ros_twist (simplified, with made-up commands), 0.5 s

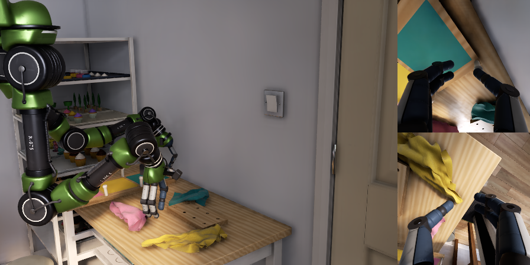R 339 -365 924, 0 0 -100, -84 -54 0, 38, tips 0 -28 145, 12 27 146, -12 27 147. L 701 172 863, 1 -1 -100, 74 -67 1, 36, tips 0 27 145, 12 -26 146, -12 -26 146. Base. Camera -204 -1303 1383, 59 78 -21, 80 -60 -3

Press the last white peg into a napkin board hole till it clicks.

right_twist: {linear: {x: 0.000, y: 0.000, z: 0.000}, angular: {x: 0.00, y: 0.00, z: 0.00}}
right_gripper: {position: 0.038}
right_thumb: {thumb_x: 0.000, thumb_y: 0.000, thumb_z: 0.000}
right_index: {index_x: 0.000, index_y: 0.000, index_z: 0.000}
right_middle: {middle_x: 0.000, middle_y: 0.000, middle_z: 0.000}
left_twist: {linear: {x: 0.004, y: -0.004, z: -0.004}, angular: {x: 0.00, y: 0.00, z: 0.00}}
left_gripper: {position: 0.037}
left_thumb: {thumb_x: 0.000, thumb_y: 0.002, thumb_z: 0.002}
left_index: {index_x: 0.000, index_y: 0.000, index_z: 0.000}
left_middle: {middle_x: 0.000, middle_y: 0.000, middle_z: 0.000}
cmd_vel: {linear: {x: 0.000, y: 0.000}, angular: {z: 0.000}}
